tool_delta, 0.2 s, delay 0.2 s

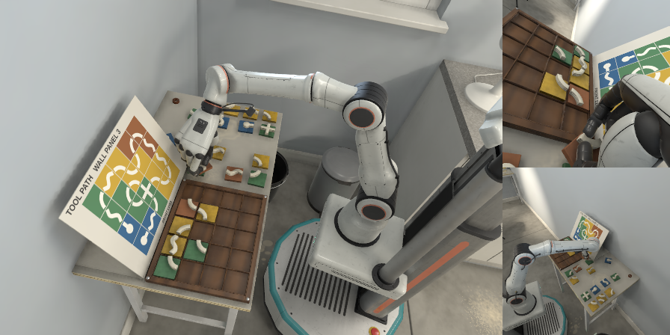R -66 869 692, -4 100 -5, -44 -6 -90, 0, tips 25 51 154, 26 80 156, 9 64 89, -14 60 80, -31 59 73. Base. Camera 930, 9 77 63, 99 -11 0

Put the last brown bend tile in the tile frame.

R516543507499504446500t501506498i501494497m500500500r500500500l501500500 B500500500
